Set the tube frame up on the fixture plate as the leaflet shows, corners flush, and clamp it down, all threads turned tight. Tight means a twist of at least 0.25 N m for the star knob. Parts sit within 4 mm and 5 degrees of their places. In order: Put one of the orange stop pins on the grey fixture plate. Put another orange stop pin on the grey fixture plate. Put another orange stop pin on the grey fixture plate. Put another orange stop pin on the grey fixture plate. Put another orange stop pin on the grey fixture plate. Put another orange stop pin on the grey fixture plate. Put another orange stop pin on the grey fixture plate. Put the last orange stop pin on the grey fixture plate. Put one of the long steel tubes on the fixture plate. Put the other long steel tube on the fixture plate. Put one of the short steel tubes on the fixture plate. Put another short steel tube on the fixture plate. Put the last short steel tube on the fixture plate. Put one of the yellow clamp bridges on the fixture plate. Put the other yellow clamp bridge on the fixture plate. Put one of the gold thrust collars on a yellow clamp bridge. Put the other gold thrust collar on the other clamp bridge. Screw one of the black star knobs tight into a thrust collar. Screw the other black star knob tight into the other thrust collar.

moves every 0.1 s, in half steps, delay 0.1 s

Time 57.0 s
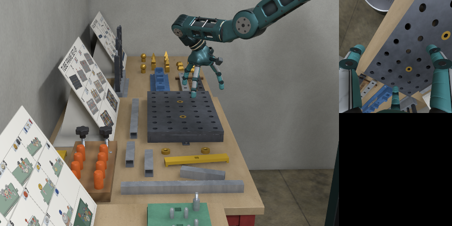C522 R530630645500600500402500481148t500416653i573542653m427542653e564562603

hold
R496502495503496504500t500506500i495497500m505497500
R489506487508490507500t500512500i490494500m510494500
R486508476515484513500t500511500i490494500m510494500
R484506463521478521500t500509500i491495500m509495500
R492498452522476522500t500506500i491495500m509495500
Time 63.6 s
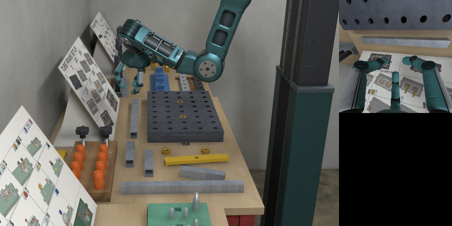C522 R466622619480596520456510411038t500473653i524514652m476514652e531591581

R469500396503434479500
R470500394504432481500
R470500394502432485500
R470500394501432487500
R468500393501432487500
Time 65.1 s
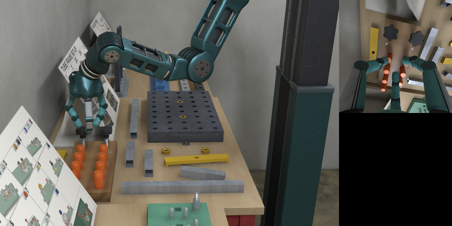C522 R443622537497600504596504474038t500473653i524514652m476514652e519584559

R479512426493460496500
R481528436495466497500
R486538455497476498500
R494530478
hold
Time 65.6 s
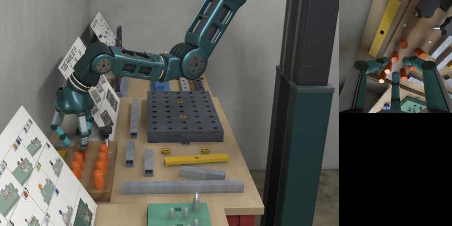C522 R439629520500600501600500505038t500473653i524514652m476514652e513580553

R500500500
R502498501500500500500
hold
hold
R497520501
R498540503
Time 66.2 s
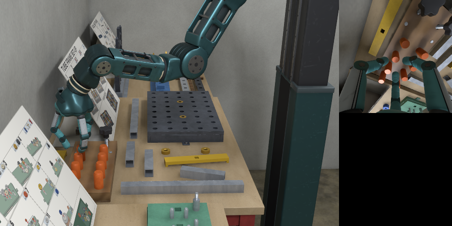C522 R439629520500600500600500505038t500473653i524514652m476514652e513580553

R500548504498500499500
R499542502
R499526502
R500510500
hold
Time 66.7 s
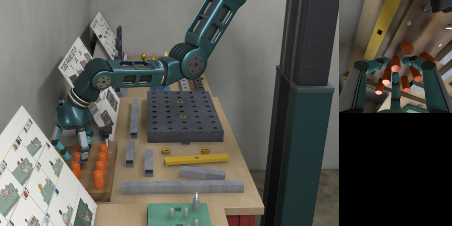C522 R438638520501600500600499505038t500473653i524514652m476514652e513580554

hold
Rt500503500i498499500m502499500
Rt500509500i493496500m507496500
Rt500512500i490494500m510494500
Rt500503499i496498499m504498499
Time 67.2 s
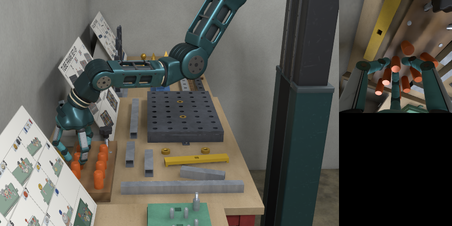C522 R439639520500600500600500505029t500478653i520512653m480512653e514580554

R500496500t500509496i488493495m512493495
R500490500t500515492i481489489m519489489
R500468500t500519490i477487485m523487485
R503442504i478487486m522487486
R515418518500502500500
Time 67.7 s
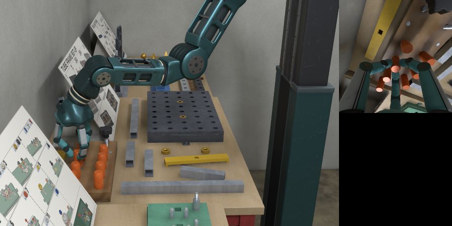C522 R439635520500600500600500505018t500483651i515509651m485509651e514580554

R531406538500504500500t500517491
R551422561500508500500
R564450575500512500500
R559476570501512498500
R547490556501510498500
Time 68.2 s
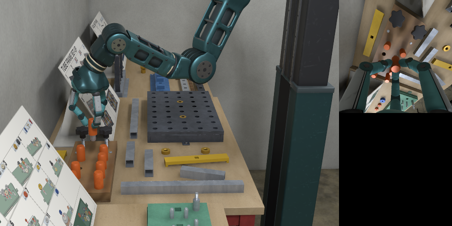C522 R450617533499600499600501498018t500483651i515509651m485509651e520585559

R537498548501508498500
R536500550501510498500
R542500572501518498500
R549500596501524498500
R549500612500530500500
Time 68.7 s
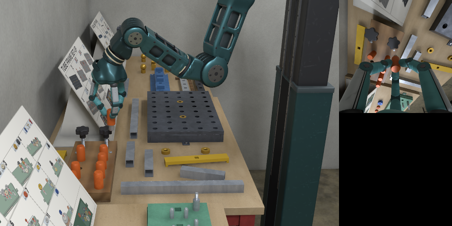C522 R459616546500600499599500489018t500483651i515509651m485509651e530590567

R544498618502536501500
R540500621503540499500
R535500621501542498500
R531500621501544498500
R529500624503546499500
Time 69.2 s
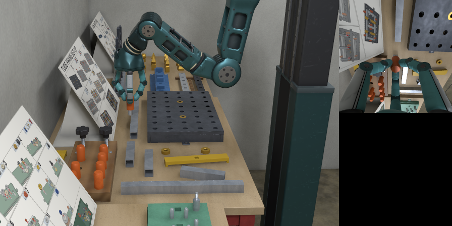C522 R471616580500600499589500454018t500483651i515509651m485509651e542593575

R528500626503546499500
R526498625502546501500
R522498625500546500500
R520498624501544498500
R518500615503538499500
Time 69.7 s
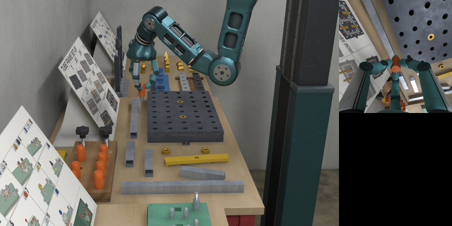C522 R478616612500600498563499423018t500483651i515509651m485509651e543593580

R516500603503532499500
R513500583503526499500
R510498572503522499500
R512504580503522499500
R514510597502526501500
